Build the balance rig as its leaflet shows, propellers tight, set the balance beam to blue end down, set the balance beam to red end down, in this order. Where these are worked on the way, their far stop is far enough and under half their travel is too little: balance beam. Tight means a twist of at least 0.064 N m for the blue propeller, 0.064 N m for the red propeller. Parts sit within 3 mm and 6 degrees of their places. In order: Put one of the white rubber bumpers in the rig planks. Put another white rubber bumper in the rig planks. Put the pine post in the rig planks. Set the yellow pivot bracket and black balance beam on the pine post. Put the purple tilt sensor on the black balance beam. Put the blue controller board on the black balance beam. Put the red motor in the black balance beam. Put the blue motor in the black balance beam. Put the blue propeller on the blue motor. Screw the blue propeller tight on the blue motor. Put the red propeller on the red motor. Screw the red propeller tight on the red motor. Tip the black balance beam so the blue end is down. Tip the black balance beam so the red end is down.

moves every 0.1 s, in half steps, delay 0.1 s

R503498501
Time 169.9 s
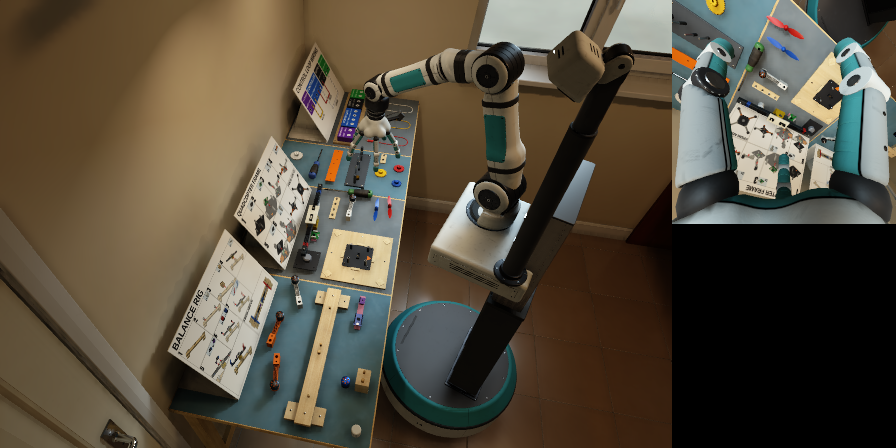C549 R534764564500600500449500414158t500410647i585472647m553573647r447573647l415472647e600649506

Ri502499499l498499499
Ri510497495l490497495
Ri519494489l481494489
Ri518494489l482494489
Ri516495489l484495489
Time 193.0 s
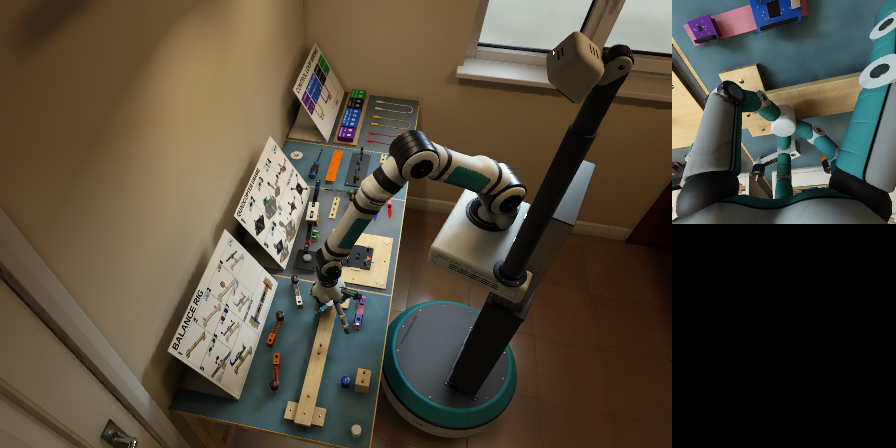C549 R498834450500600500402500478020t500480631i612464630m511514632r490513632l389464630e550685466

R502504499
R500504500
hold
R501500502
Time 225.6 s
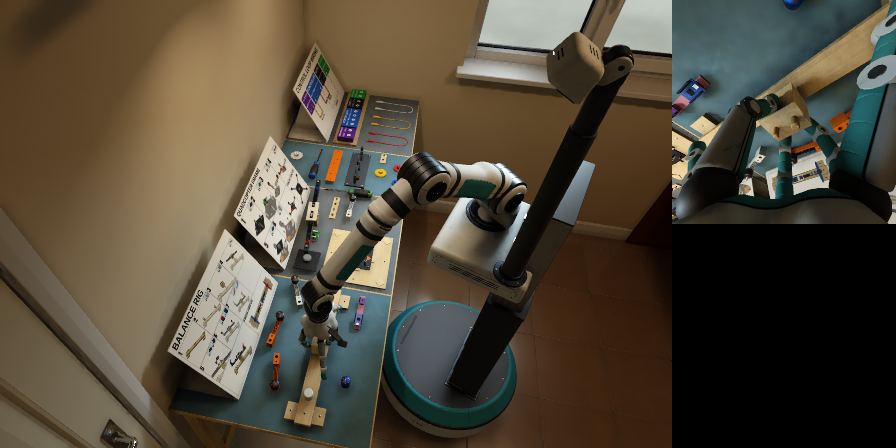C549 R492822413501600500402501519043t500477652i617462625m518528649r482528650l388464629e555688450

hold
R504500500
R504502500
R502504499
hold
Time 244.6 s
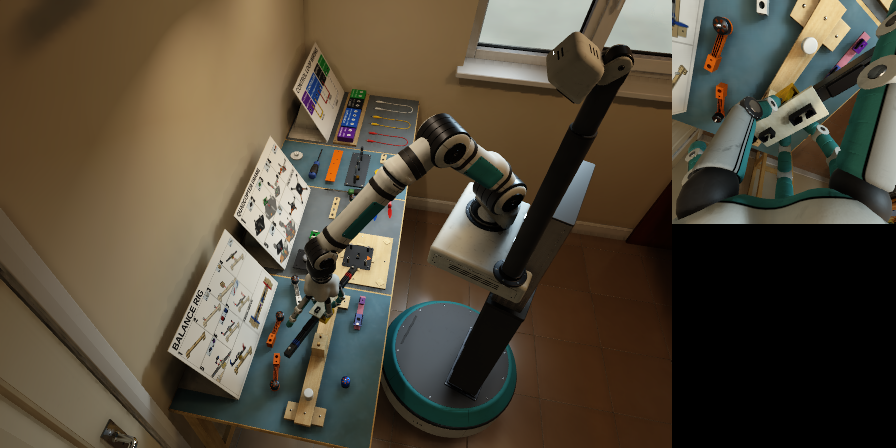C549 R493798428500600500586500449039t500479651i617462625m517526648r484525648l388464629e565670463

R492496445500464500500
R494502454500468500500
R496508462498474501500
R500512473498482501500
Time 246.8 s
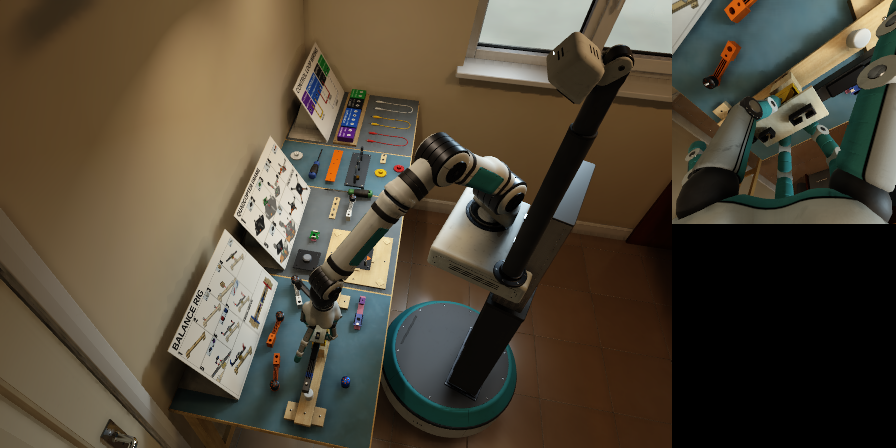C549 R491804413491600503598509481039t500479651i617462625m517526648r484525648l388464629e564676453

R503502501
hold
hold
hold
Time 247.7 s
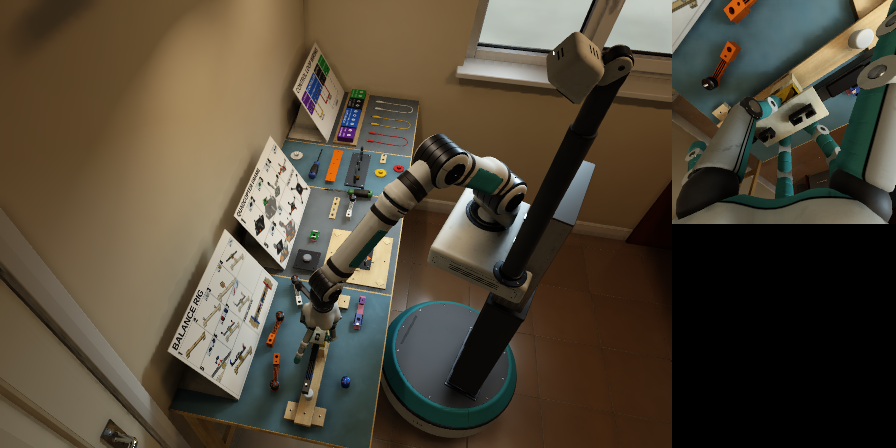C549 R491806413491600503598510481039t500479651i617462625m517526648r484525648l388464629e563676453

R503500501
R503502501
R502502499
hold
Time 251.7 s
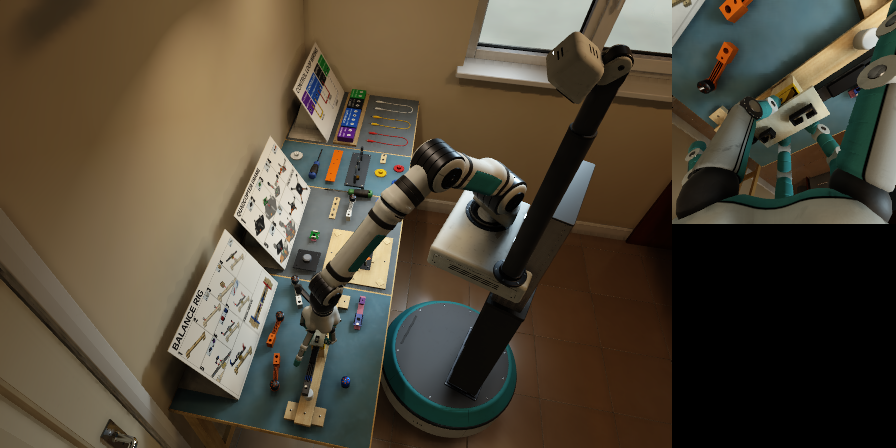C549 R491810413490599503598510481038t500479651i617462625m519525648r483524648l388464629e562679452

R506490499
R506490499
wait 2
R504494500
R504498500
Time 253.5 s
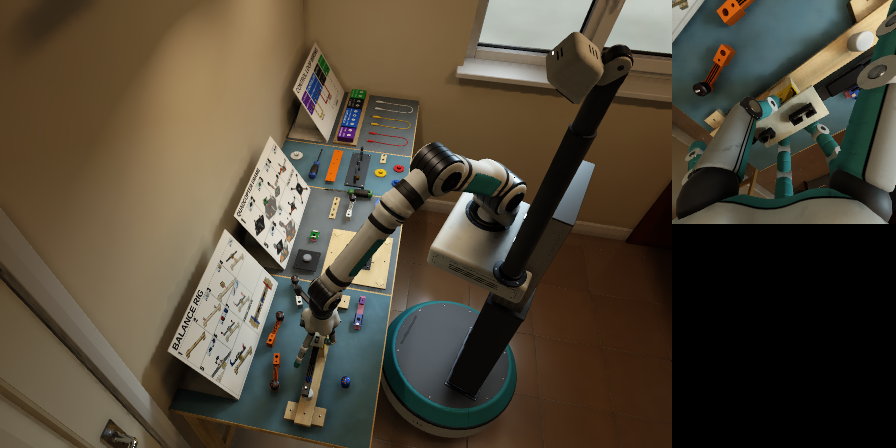C549 R491810413491599509598510481038t500479651i617462625m518525648r483523648l388464629e562680450

R504498500502500499500
R504498498505500497500
R503498496510500497500
R503498496512500496500
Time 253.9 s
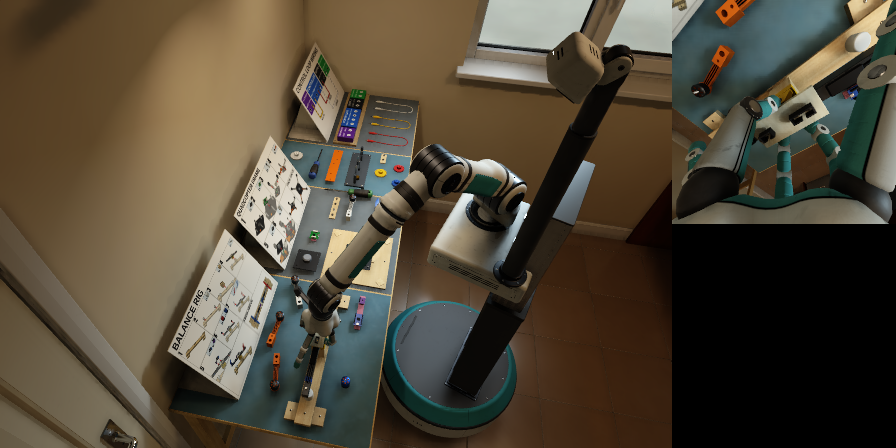C549 R491810413492599512598510481038t500479651i617462625m518525648r483524648l388464629e561681449

R503500496513500495500
R502500495516500496500
R502502495516500496500
R502502495516498496500
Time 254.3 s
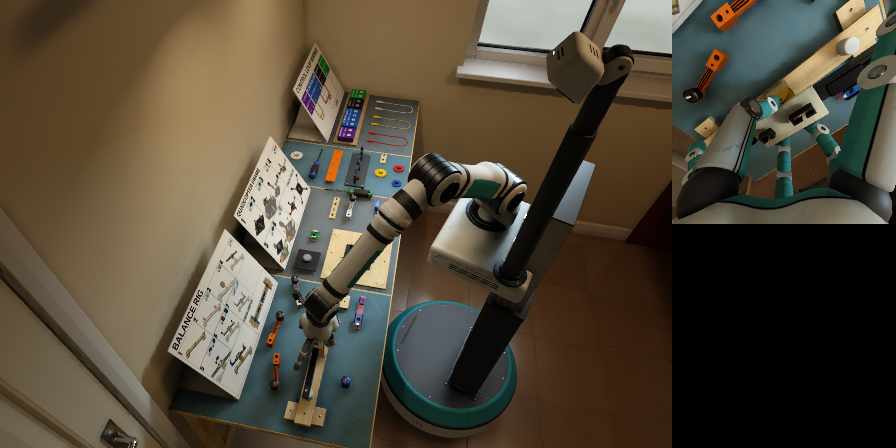C549 R491810413494597522598510482038t500479651i617462625m518525649r483524648l388464629e560685446

R502502495517498498500
R502502495517500498500
R503502496516500496500
R503500496514498497500
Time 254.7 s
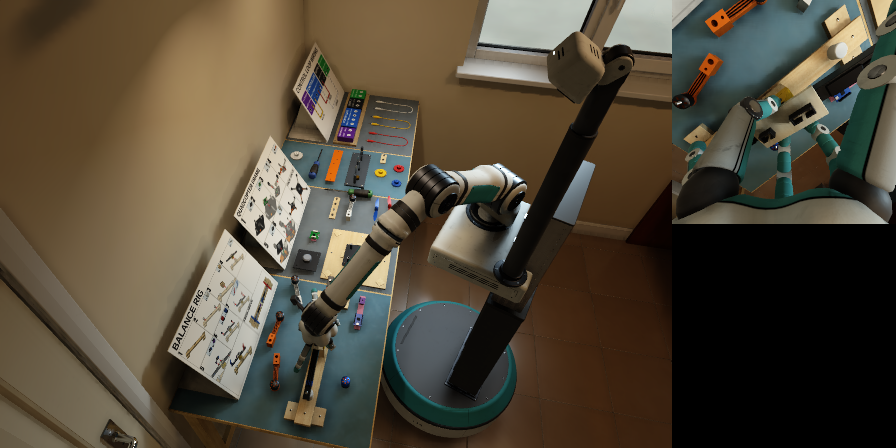C549 R490810412497594533598510483039t500479651i617462625m518525649r482524648l388464629e559690442

R503502496513498498500
R503502496511498499500
R503502496508498498500
R502502499506500499500
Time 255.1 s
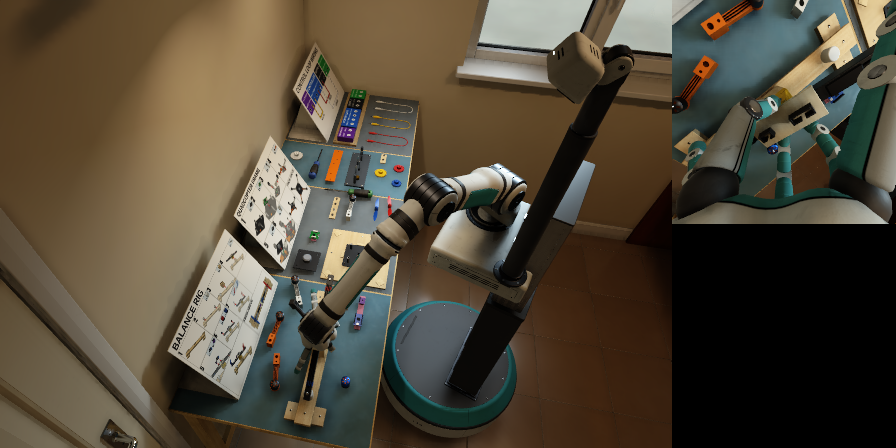C549 R490810412498592540598509484039t500479651i617462625m518525649r482524648l388464629e558694439

R502502499
hold
hold
Rt500498495i495501505m506508498r493508499
Rt500485494i493502507m504505497r496506498l501500502
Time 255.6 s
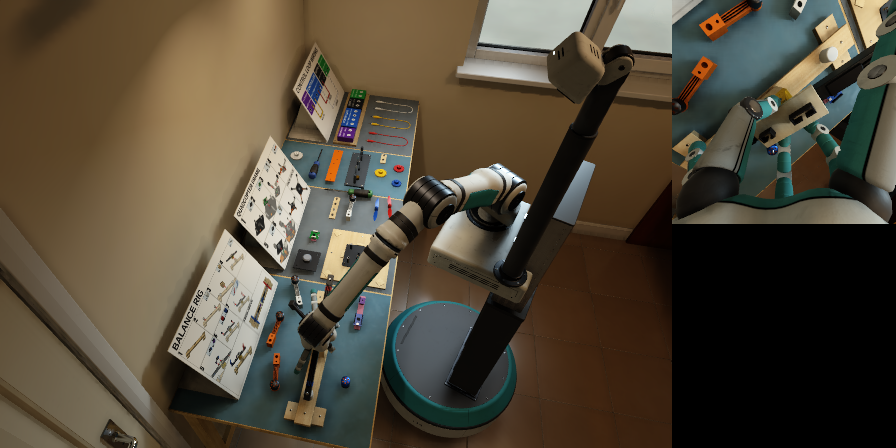C549 R490810412498591541598509483039t500479651i617462625m518525649r483525648l388464629e558696439

Rt500488493i493502507m501502496r497503497l504501503
Ri493502506r500500498l506502505
R504494500i493502506l506502505
R503486496501502502500i494502505m500499499l506502505
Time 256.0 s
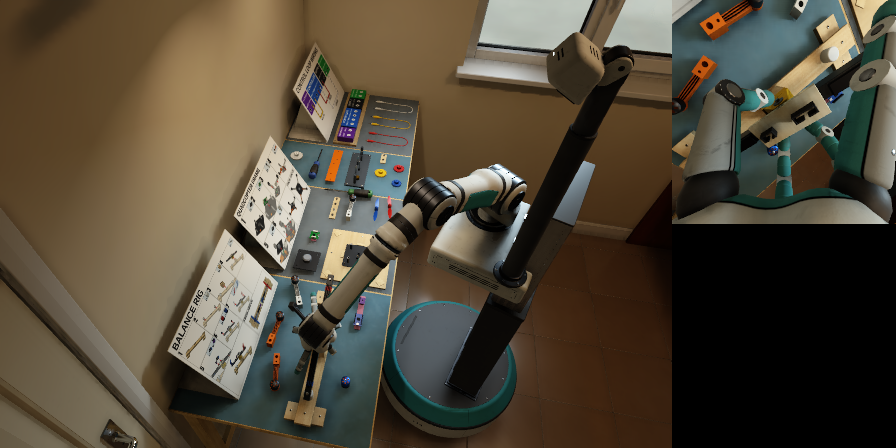C549 R490810411498591542598509484053t500467644i610464632m520529645r479528645l392465632e558696438

R501476493501506502500t500491501i505499495m506507500r495506500l494498495
R500468491502508504500m507508500r495507500l493498494
R500464491500510504500m505506500r495506500
R502466490500510504500m501502500r498502500
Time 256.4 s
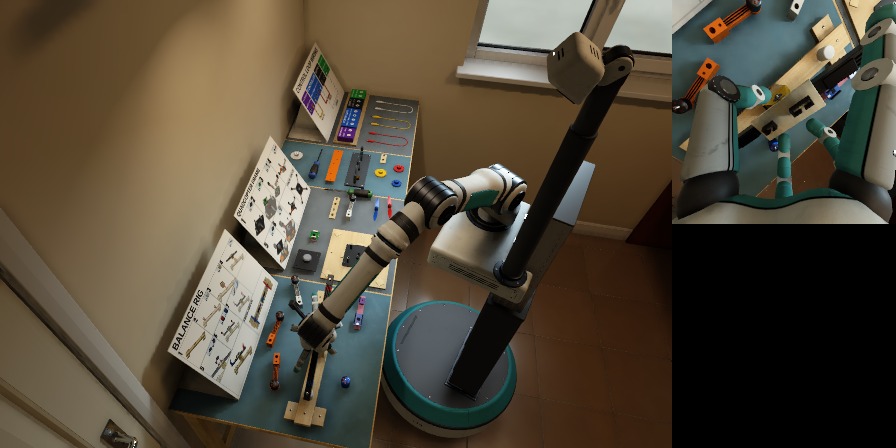C549 R490806410498590543597511480064t500461644i609465632m524533645r477532645l390464632e559695438

R501472493501508502500
R502480495501506502500m499499500
R501486497
hold
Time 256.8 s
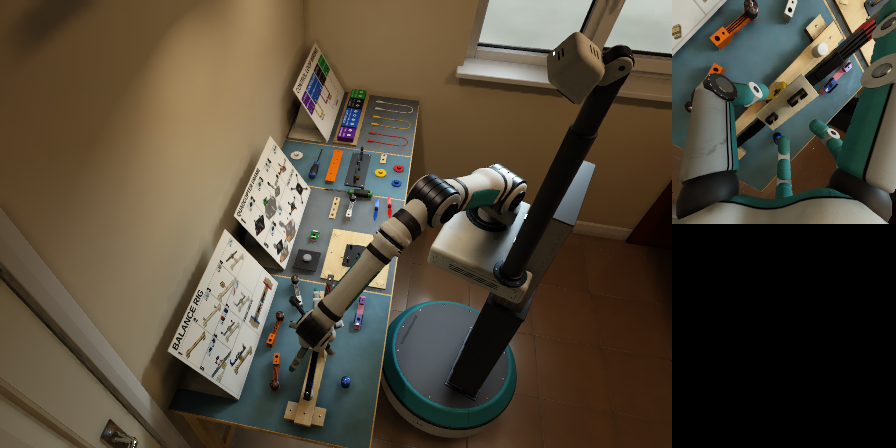C549 R490800408499590543596513474070t500458645i612464629m525535645r474535645l388464629e560694438

hold
hold
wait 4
R505496506498506501500t500503496m498497496r503497496
R508494512497514504500t500507492m496494492r505494492
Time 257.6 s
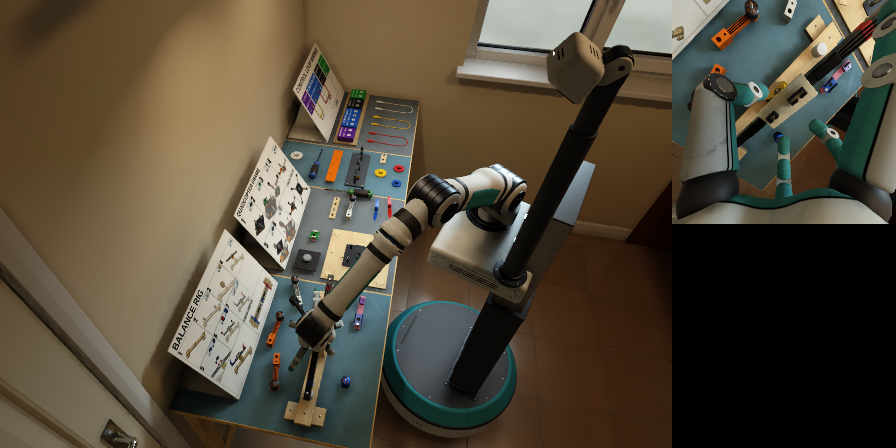C549 R490799407499590543596514474069t500458645i612464629m525534645r474535645l387464629e560693438

R513488516496520506500t500509489m494492489r506492489
R518482518493526508500t500505493m495492491r503496494
R520478521491530509500t500502497m498497495r502496495
R521478523493532508500m498498499r502497498
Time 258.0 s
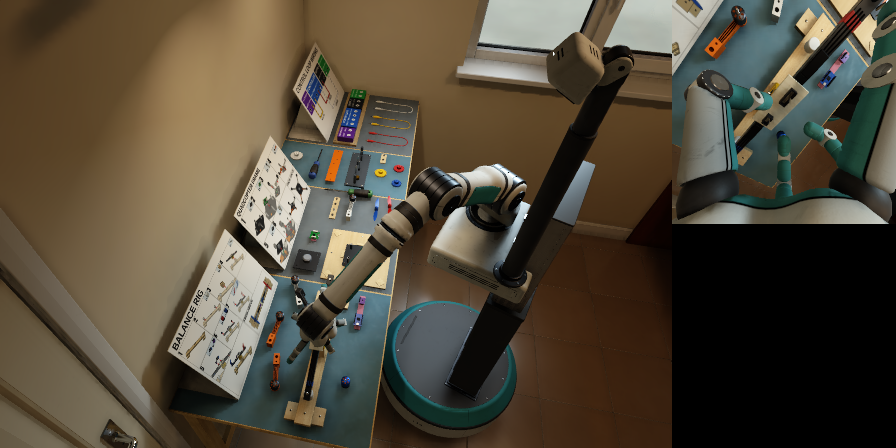C549 R492797410501592540590516460050t500467634i612464629m519526634r481527635l387464629e561689441

R522478525493534508500m499499500
R520478526492534511500t500501498
R520478526492534511500t500503499
R520478526493534508500
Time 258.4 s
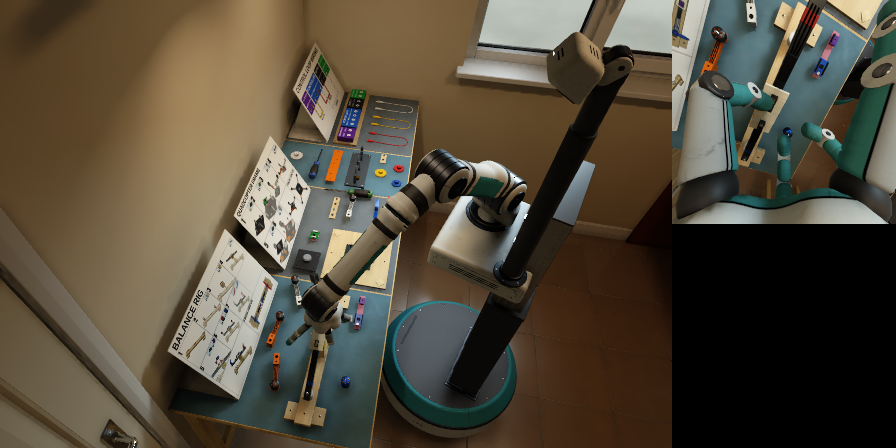C549 R496793415504594534575520437046t500467634i612464629m517524633r482524633l387464629e564680446

R520478526493534508500i500500501m498498499r502497499l501500501
R521478523491534509500t500499500i501500500m500499500r501500500l499500500
R521478523491534509500t500499500r501499500
R520478526494534510500t500502498i497501503m499498499r501498499l502501502
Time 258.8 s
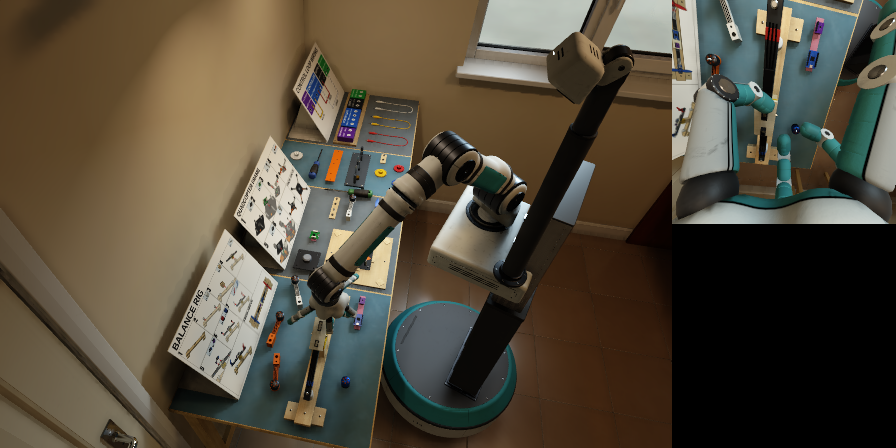C549 R501789420505596527555520419042t500469633i613463629m516523632r483523632l387463629e568672452

R519482524494534510500t500500499i499500500m500501500r499501500l501500500
R521486523495534507500m500501500r499500500
R519496524496534505500t500501501r499501501
R516502523496534505500i504499496m501501500
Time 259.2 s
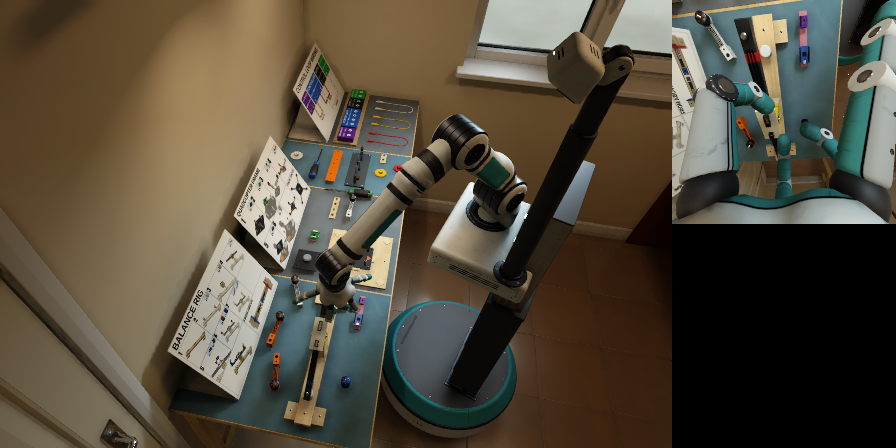C549 R505785425504598521530518406042t500469632i610464632m516523632r483523632l389464630e573666458

R514506524497536504500i504499496r500501500l500500501
R514506524497536504500l499500500
R516504523498534505500
R519502524498534505500
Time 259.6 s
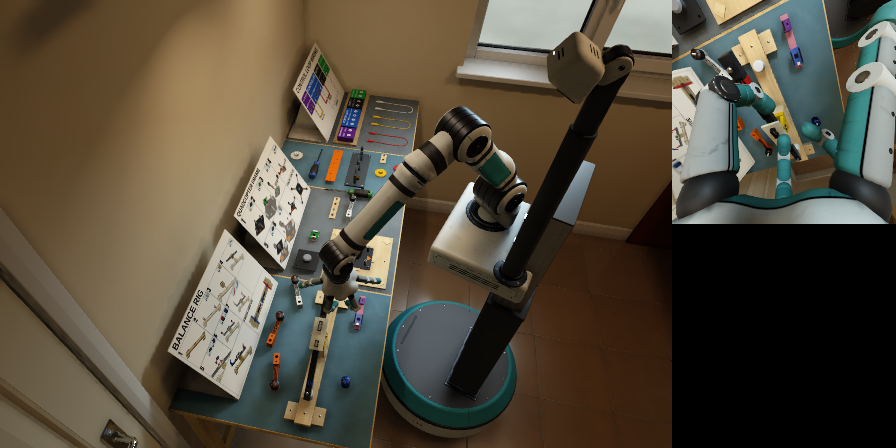C549 R508787430506598516503516401043t500471633i610465632m517524632r483524633l387463629e574663461

R518502522497536504500
R519504524497536504500
R517502525497536504500
R517502525497536504500
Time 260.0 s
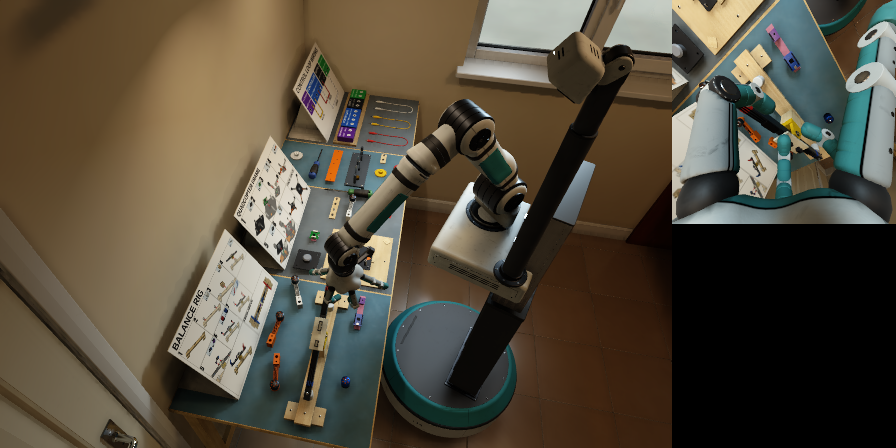C549 R511788435507599513475514404043t500471633i610465632m517524632r483524633l388464630e576661465

R517504525498536505500
R517502525498534505500
R516502523496534505500
R516504523496536505500
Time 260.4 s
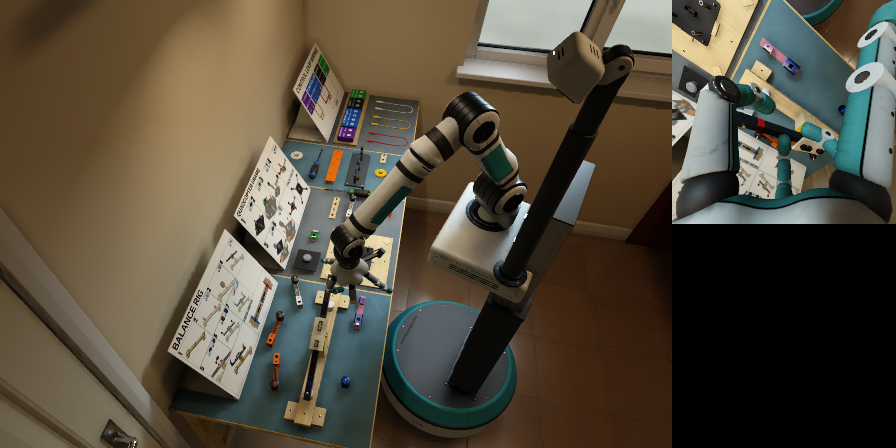C549 R515789440506599509449511414043t500471633i610465632m517524632r483524633l388464631e579658468

R516504523497536504500
R516506523497534504500
R517506525498534505500
R517504525498536505500
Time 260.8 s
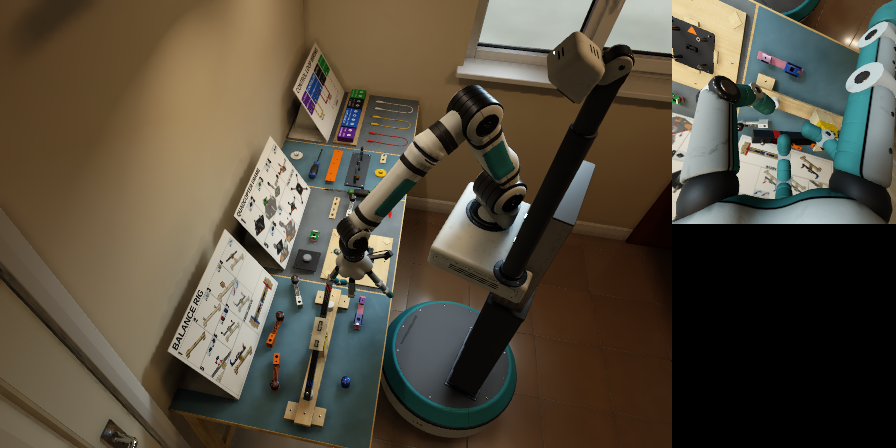C549 R518790445505600505428507431043t500471633i610465632m517524632r483524633l388464631e581656471

R518504522497536504500
R518504522497536504500
R516506523497536504500
R516506523498534505500
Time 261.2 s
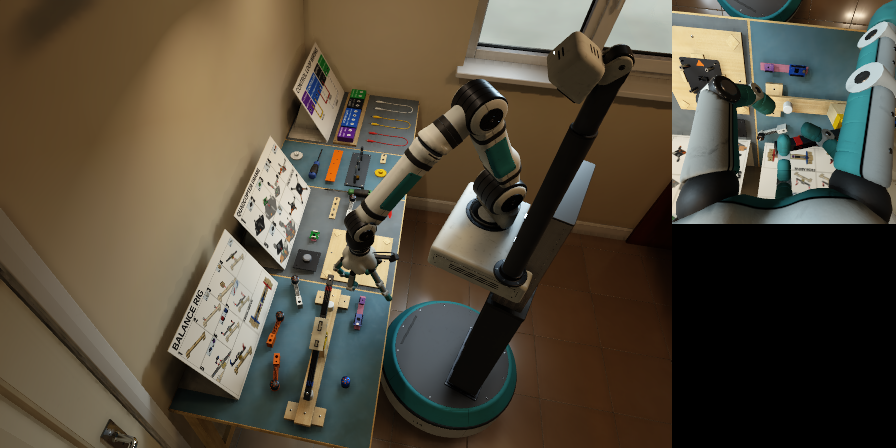C549 R521792450503600502411504454043t500471633i610465632m517524632r483524633l388464631e584654474

R515512521498534505500
R514522520499536503500
R512538519498536501500
R508552521500536500500
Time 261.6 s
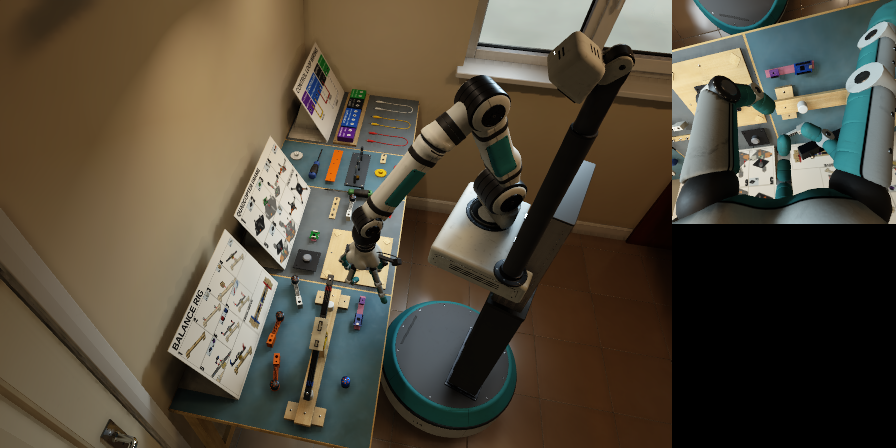C549 R524795454500600501402500480043t500471633i610465632m517524632r483524633l388464631e585653476

R507558519500536500500
R508558516500534500500
R507560514500532500500
R505564511501526502500
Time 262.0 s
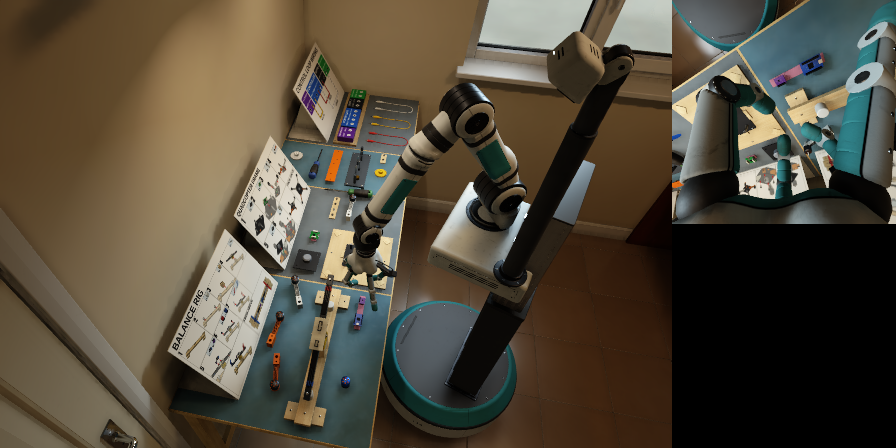C549 R525808458501600500400501507043t500471633i610465632m517524632r483524633l388464631e576658474

R505572506501514502500
R504578503
R502574499498500501500
R502562499
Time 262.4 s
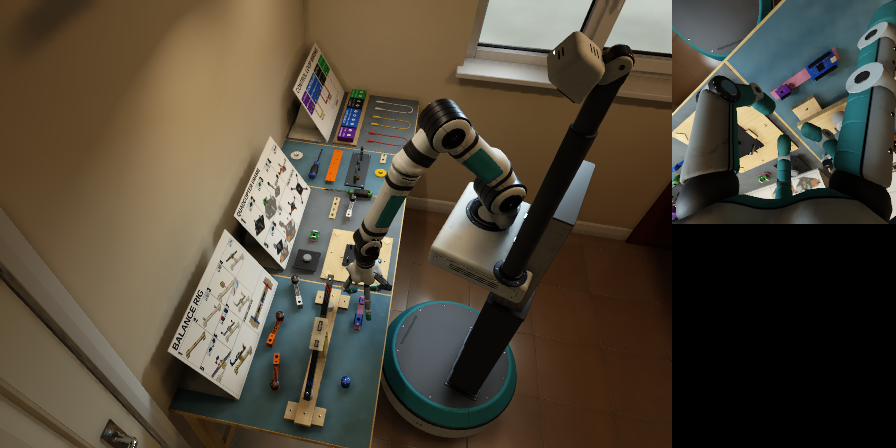C549 R526824460501600501402500520043t500471633i610465632m517524632r483524633l389464631e564668471

R504546500
R503530501
R503514501
hold
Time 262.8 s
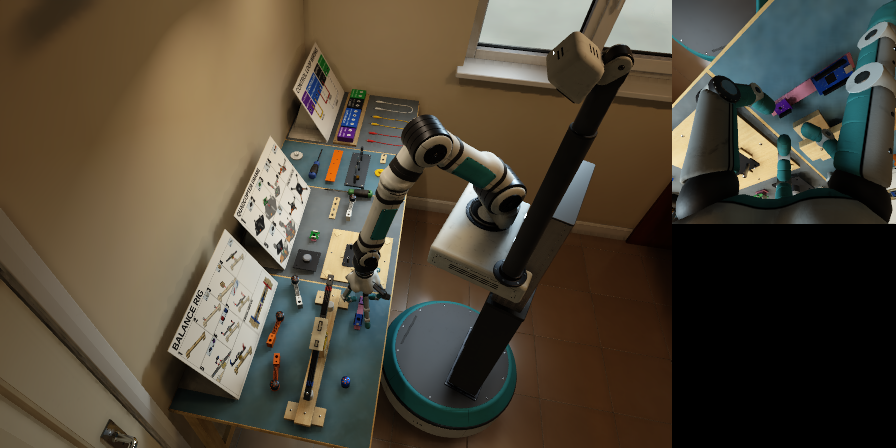C549 R526835459500600500402500520043t500471633i610465632m517524632r483524633l389464631e556676469

hold
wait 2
R504500503
R505504504
R503510505
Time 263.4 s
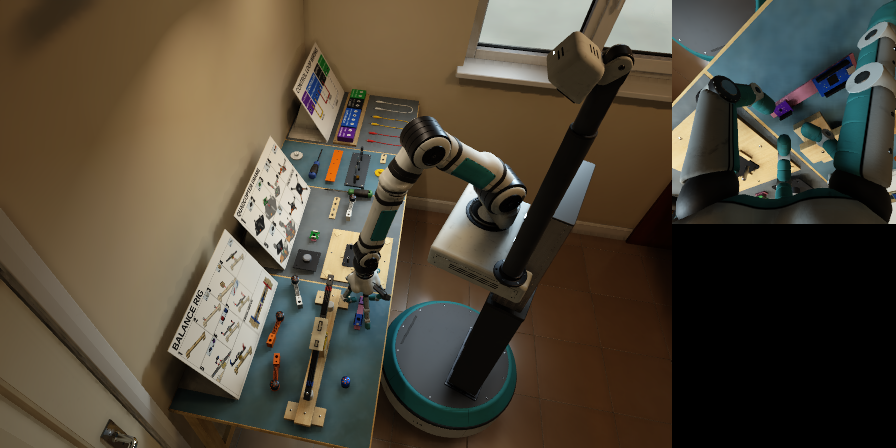C549 R526836460500600500402500520043t500471633i610465632m517524632r483524633l389464631e556676469

R501516506
R500518504
R502516504
R502514504
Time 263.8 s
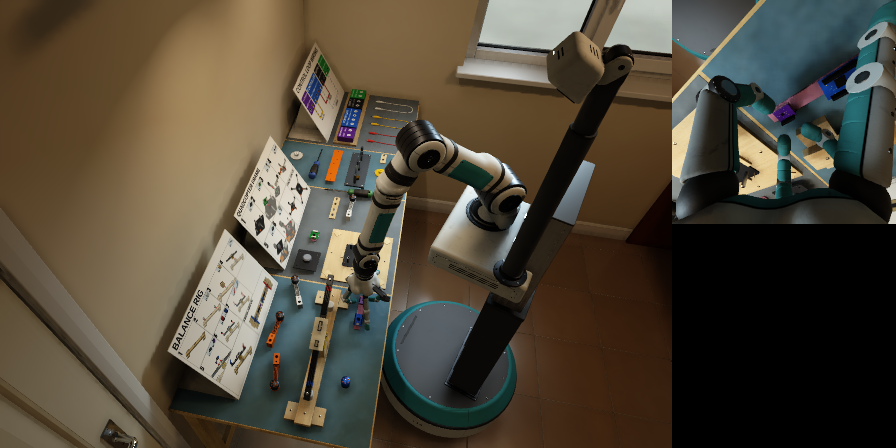C549 R526840460500600500402500520043t500471633i610465632m517524632r483524633l389464631e554679469

R503514501
R503510501
R504506503
R502502504
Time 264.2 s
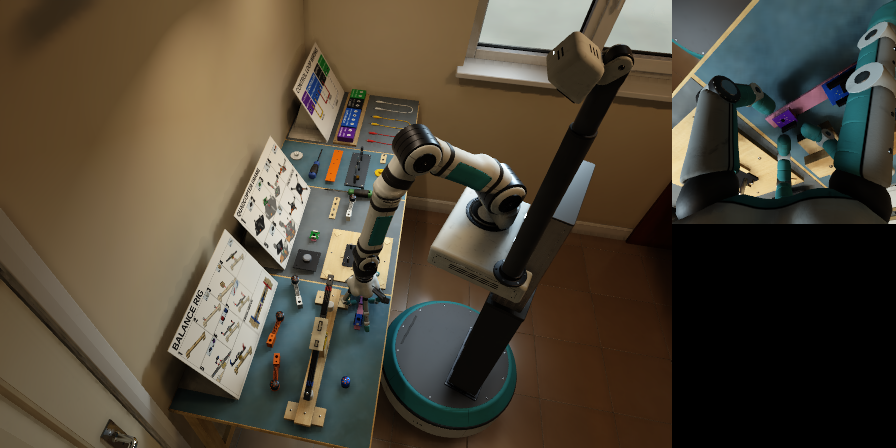C549 R526843461500600500402500520043t500471633i610465632m517524632r483524633l389464631e552682468

hold
hold
hold
R501500497
R503500496
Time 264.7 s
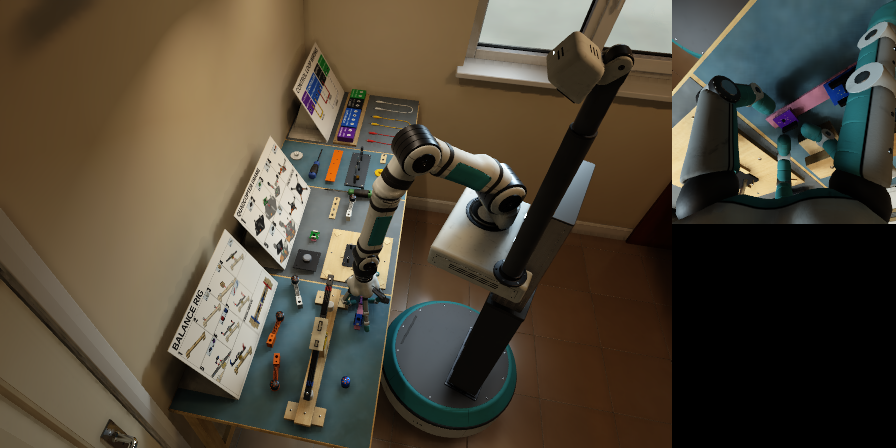C549 R526843461500600500402500520043t500471633i610465632m517524632r483524633l389464631e551682469

R503500496
R501500497
hold
R502500499
hold
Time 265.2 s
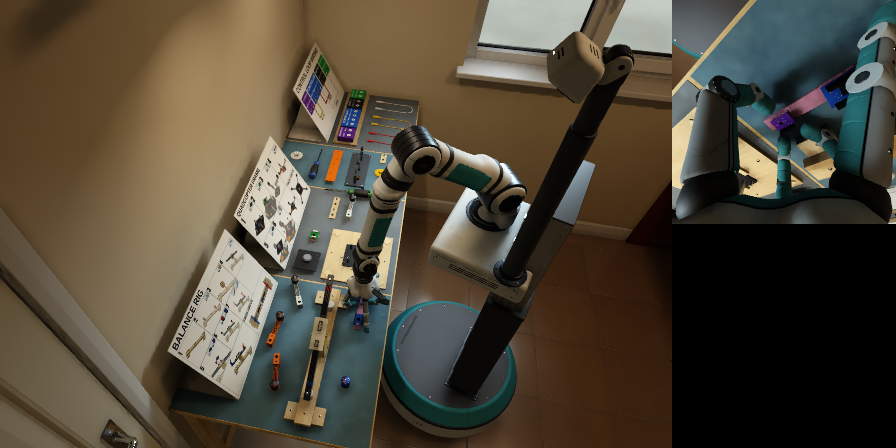C549 R526844460500600500402500520042t500471633i610465632m517524632r483524633l389464631e551682468

Rm501500501
Rt500502500i503499497m500499501r501499500
Rt500506500m498497501r503496500
Rm498496500
Rt500505500m497496500r503496500
Rt500504500m497496500r503496500
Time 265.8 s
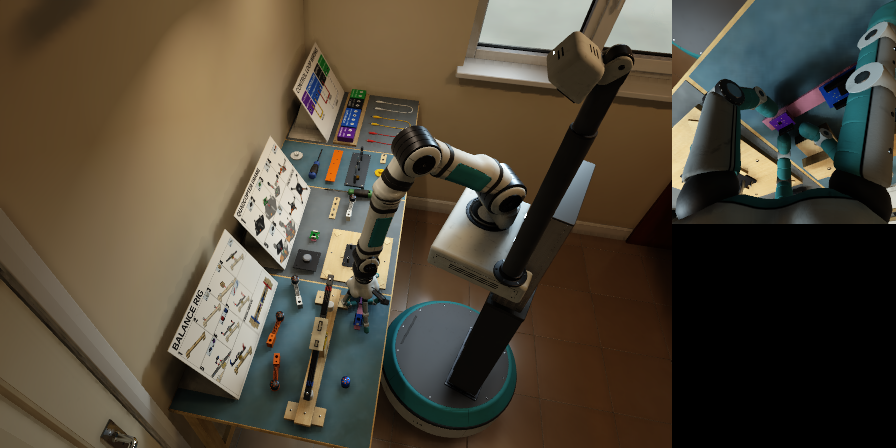C549 R526844460500600500402500520034t500476633i610465632m515521633r485521633l389464631e551682468

Rt500504500m497496500r503496500
Rt500504500m497496500r503496500
Rt500505500m497496500r503496500
Rt500505500m497496500r503496500
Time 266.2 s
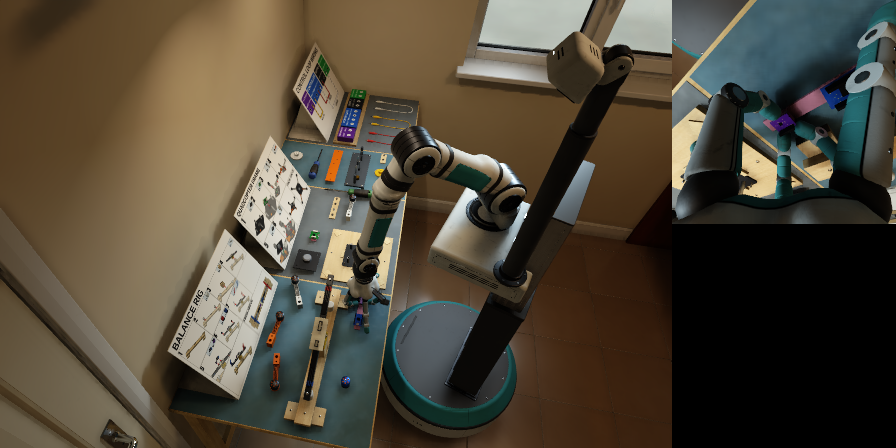C549 R526844460500600500402500520024t500481633i610465632m512517633r488516633l389464631e551683468

Rt500500499m497496500r501498500
Rt500506495i502499498m497495496r503495496l500499500
Rt500513489i499500500m494490491r507490491l503501502
Rt500518485i496501503m491487487r509486487l506502505
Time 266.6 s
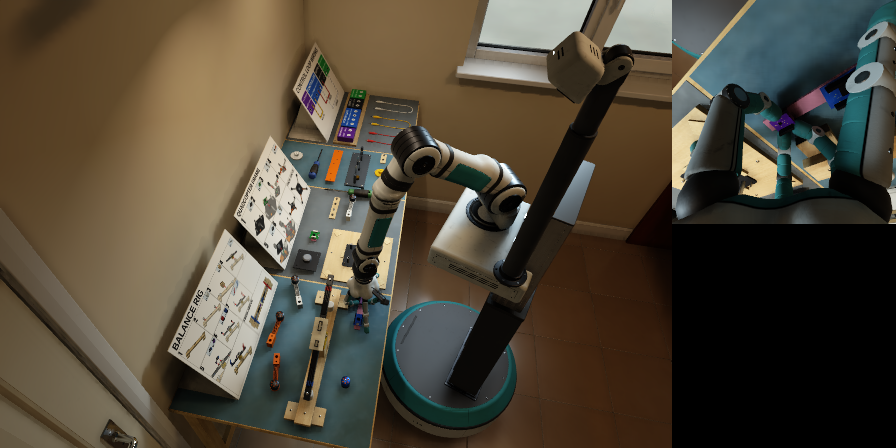C549 R526844460500600500402500520019t500483632i609465633m510514633r490514633l389464631e551683468

Ri495502504m493487489l506502505
Rt500517487i496501503r506486490l506502505
Ri498500502l506502505
Rm495487491l506502505
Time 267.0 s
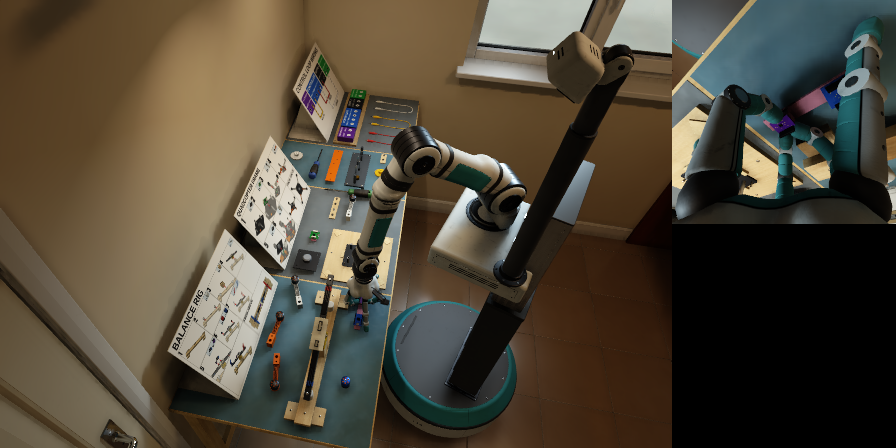C549 R526844460501600500402500520016t500484631i600468640m508514631r493514631l392465634e551683468

Rt500516487i506498495r505486490l497499498
Rl495498495
Rl493498493
Ri505498495l493498493
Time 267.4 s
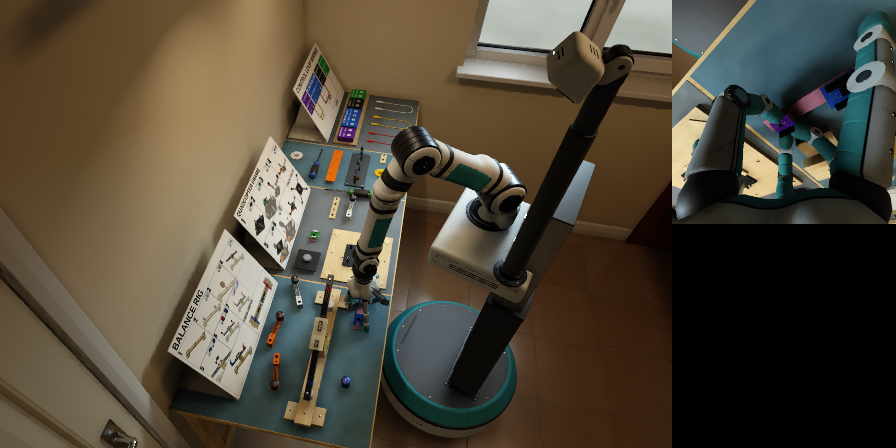C549 R526844460500600500402500520016t500484631i605466636m508514631r493514631l390464632e551683468

Ri505498495l498500499
Ri506498494l502501502
hold
hold
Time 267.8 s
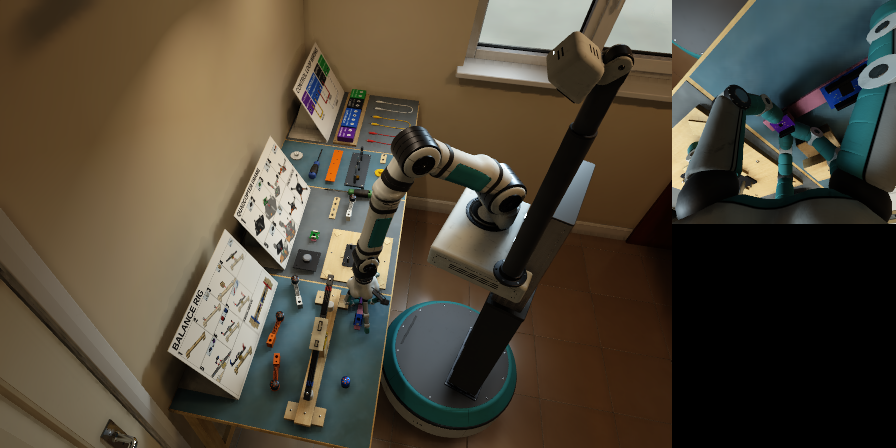C549 R526844460500600500402500520016t500484631i610464631m508514631r493514631l388464629e551683468

hold
hold
R503494501
R501490502
R501486502
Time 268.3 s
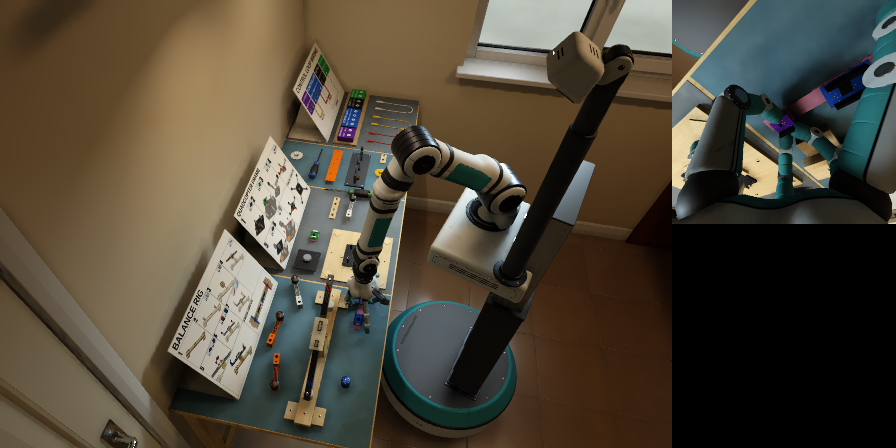C549 R526843460500600500402500520016t500484631i612463629m508514631r493514631l389464631e551682468

R503482501
R504478500
R504476500
R502474495502500499500
